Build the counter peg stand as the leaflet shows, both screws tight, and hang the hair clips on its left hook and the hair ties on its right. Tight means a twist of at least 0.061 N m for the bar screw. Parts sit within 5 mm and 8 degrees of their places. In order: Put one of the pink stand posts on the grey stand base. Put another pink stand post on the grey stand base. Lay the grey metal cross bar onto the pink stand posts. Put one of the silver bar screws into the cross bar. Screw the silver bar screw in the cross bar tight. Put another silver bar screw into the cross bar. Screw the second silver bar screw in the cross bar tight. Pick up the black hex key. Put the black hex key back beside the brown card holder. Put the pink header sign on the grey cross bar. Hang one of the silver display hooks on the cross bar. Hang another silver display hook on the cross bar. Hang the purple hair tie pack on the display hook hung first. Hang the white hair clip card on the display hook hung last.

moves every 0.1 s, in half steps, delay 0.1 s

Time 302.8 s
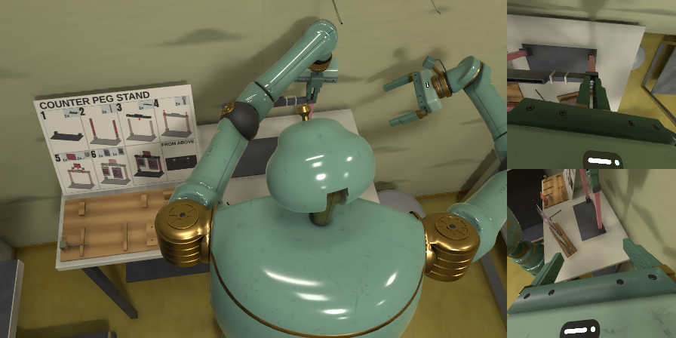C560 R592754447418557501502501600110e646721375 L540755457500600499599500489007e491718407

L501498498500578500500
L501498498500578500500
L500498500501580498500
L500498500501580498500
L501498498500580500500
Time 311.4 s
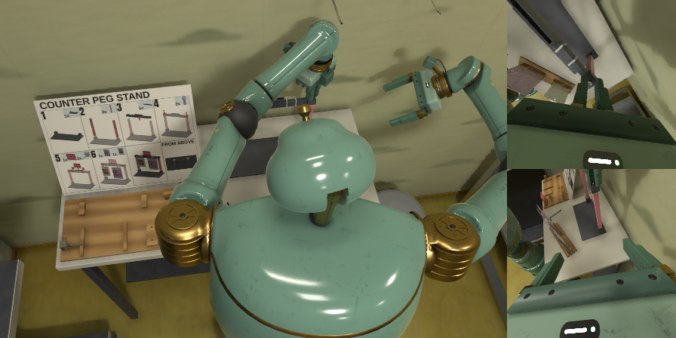C560 R592754447418557501502501600110e646721375 L540755457499600501569500572008e490716408

hold
hold
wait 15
L500498500500506500500
L500498500500520500500
L500498500500528500500
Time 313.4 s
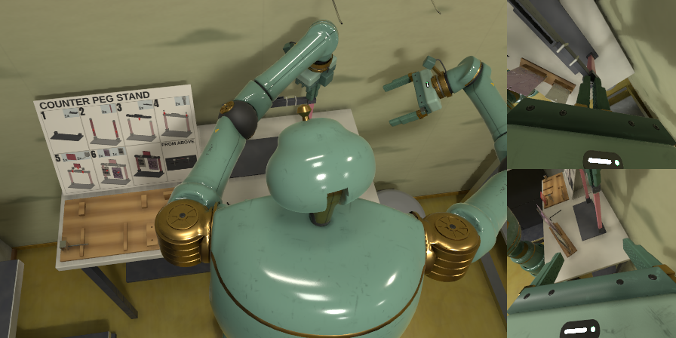C560 R592754447418557501502501600110e646721375 L540755457499600501572500570007e490716408

L501498498501530498500
L501498498501530498500
L500498500500530500500
L501498498500532500500
L501498498500532500500
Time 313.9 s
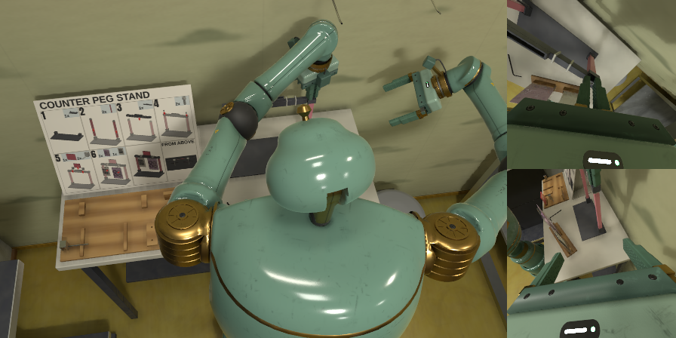C560 R592754447418557501502501600110e646721375 L540755457500600501589500546007e491717407

L500498500500530500500
L500498500500530500500
L501498498500530500500
L499498497500530500500
L499498497500530500500
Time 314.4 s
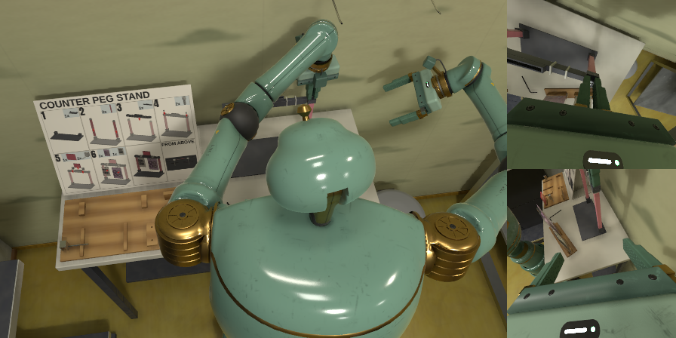C560 R592754447418557501502501600110e646721375 L540755458500600500598500519007e491718407

L500498500500530500500
L500498500500530500500
L501498498500530500500
L501498498500532500500
L501498498500532500500
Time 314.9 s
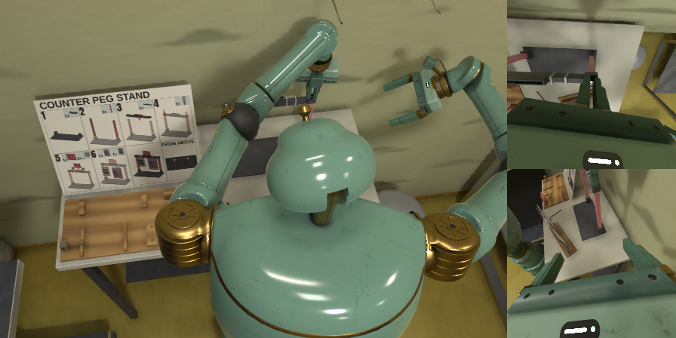C560 R592754447418557501502501600110e646721375 L540755458500600500600500490007e491718407

L500498500500524500500
hold
hold
hold
L501498498500514500500
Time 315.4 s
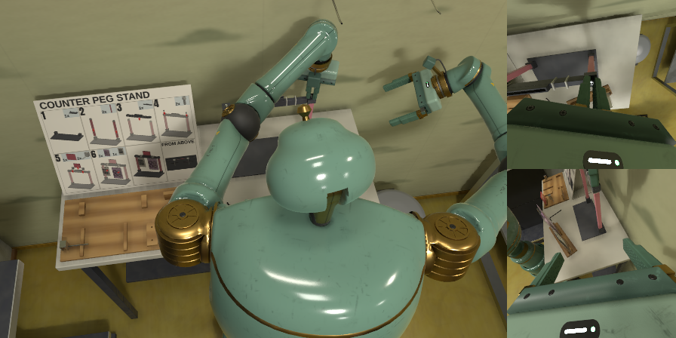C560 R592754447418557501502501600110e646721375 L540755458500600500597500476007e492718407

L501498498500538500500
L501498498500556500500
L500498500500562500500
L500498500500562500500
L500498500500562500500
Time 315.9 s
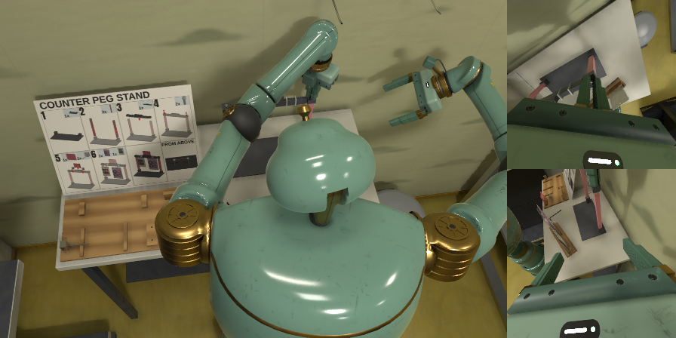C560 R592754447418557501502501600110e646721375 L540755458500600500579500438007e492719407

L501498498500562500500
L501500498500562500500
L501498498500562500500
L500498500498548499500
L500500500500522500500
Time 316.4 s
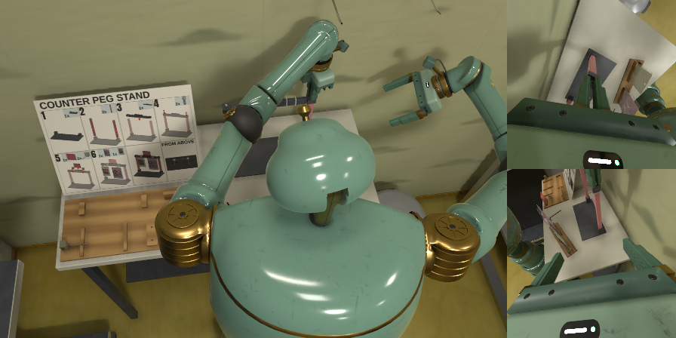C560 R592754447418557501502501600110e646721375 L541755458500600499533499405007e493719406

L501500498500506500500
hold
hold
L500500500500500500515
L500500500500500500507
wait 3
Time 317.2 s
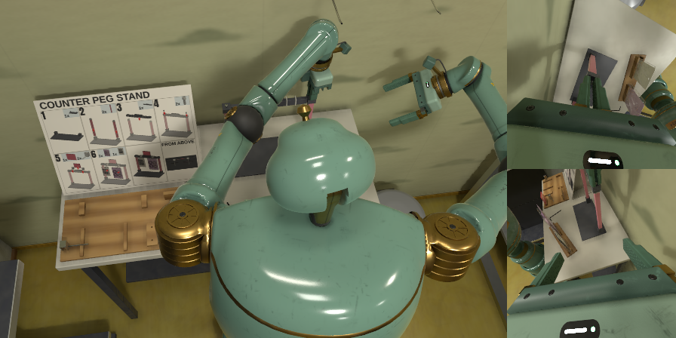C560 R592754447418557501502501600110e646721375 L541755458500600499527499404007e494719406

hold
hold
L499498497
hold
hold
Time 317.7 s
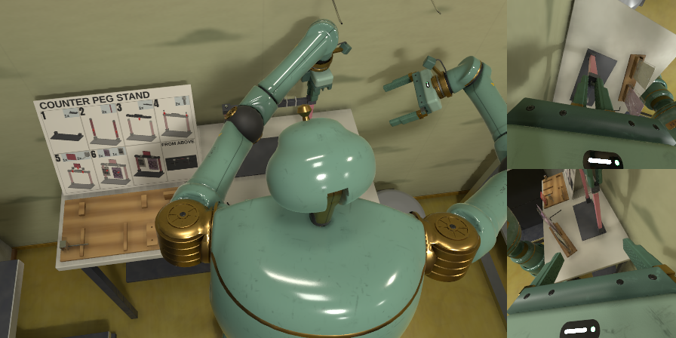C560 R592754447418557501502501600110e646721375 L541755458500600499527499404014e494719406

hold
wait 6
L500500500500490500500
L500500500500470500500
L499498497500458500500
L499498497500454500500
